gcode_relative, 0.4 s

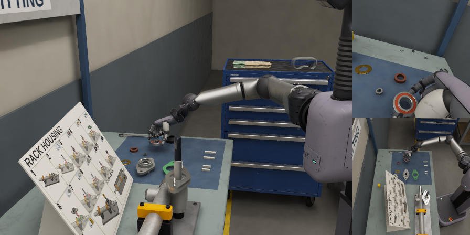R 499 -480 35, 31 47 -83, 84 -55 0, 23, tips 13 14 104, 13 63 105, 5 38 53, -8 35 48. Base. Camera 593 850 572, -12 -94 -31, -99 13 -1

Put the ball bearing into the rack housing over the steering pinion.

G91 G1 X-2.0 Y8.7 Z21.4 A0.1 B0.0 C2.2 S8.4
M100 (ring) 0.0 1.4 -1.2
